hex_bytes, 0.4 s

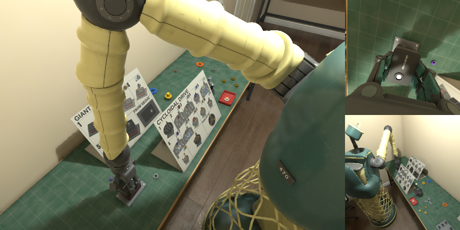R -186 802 351, 0 100 0, -84 0 54, 54. Base. Camera 880, 0 74 67, 100 1 0

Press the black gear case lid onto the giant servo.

80280881C8008008009F8800800800
